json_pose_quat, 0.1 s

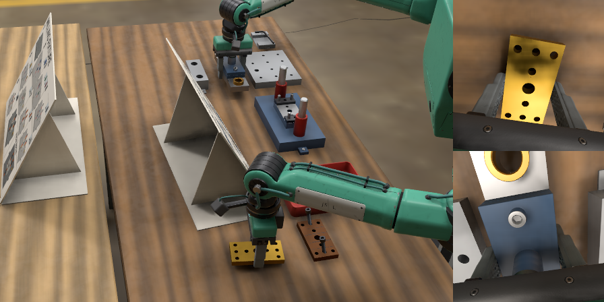R 701 -141 29, 0 0 -100, 92 39 0, 56. L 536 571 21, 0 0 -100, 25 -97 0, 56. Camera 508 1461 958, 9 -79 -61, -99 -16 5
{"right": {"position": [0.701, -0.141, 0.029], "rotation": [0.001, 0.551, 0.835, 0.001], "gripper": 0.056}, "left": {"position": [0.536, 0.571, 0.021], "rotation": [0.001, -0.992, -0.125, 0.000], "gripper": 0.056}}

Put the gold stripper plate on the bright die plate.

{"right": {"position": [0.700, -0.141, 0.037], "rotation": [0.001, 0.551, 0.835, 0.003], "gripper": 0.046}, "left": {"position": [0.534, 0.571, 0.054], "rotation": [0.000, -0.992, -0.125, -0.001], "gripper": 0.046}}
